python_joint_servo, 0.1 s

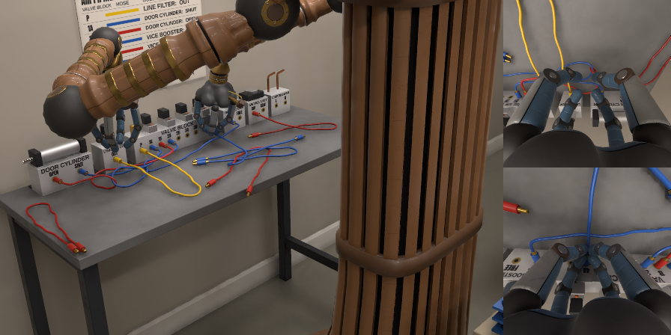R joints 33 80 -110 94 65 -65 20, 744 -103 51, 23 2 -97, 63 76 17, 7, tips 0 -12 180, 13 3 180, 1 14 176, -14 -2 175. L joints 60 66 -88 109 65 -98 1, 650 306 148, 5 0 -100, -71 70 -3, 33, tips 0 26 179, 26 0 179, 0 -27 179, -27 0 179. Torso joints 384. Base. Camera -835 1109 766, 69 -60 -40, -67 -74 -4
right.servo_j([0.572, 1.393, -1.913, 1.635, 1.133, -1.128, 0.346])
right.gripper.move(0.007)
right.move_thumb(0.000, -0.012, 0.180)
right.move_index(0.013, 0.003, 0.180)
right.move_middle(0.001, 0.014, 0.176)
right.move_ring(-0.014, -0.002, 0.175)
left.servo_j([1.048, 1.147, -1.527, 1.898, 1.140, -1.706, 0.022])
left.gripper.move(0.033)
left.move_thumb(0.000, 0.026, 0.179)
left.move_index(0.026, 0.000, 0.179)
left.move_middle(0.000, -0.027, 0.179)
left.move_ring(-0.027, 0.000, 0.179)
torso.move(0.384)
base.move(0.000, 0.000, 0.000)

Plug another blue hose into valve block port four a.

right.servo_j([0.578, 1.397, -1.913, 1.650, 1.126, -1.134, 0.357])
right.gripper.move(0.035)
right.move_thumb(0.000, -0.030, 0.181)
right.move_index(0.027, -0.001, 0.179)
right.move_middle(0.000, 0.026, 0.179)
right.move_ring(-0.027, 0.000, 0.179)
left.servo_j([1.049, 1.147, -1.528, 1.901, 1.140, -1.707, 0.024])
left.move_thumb(0.000, 0.025, 0.179)
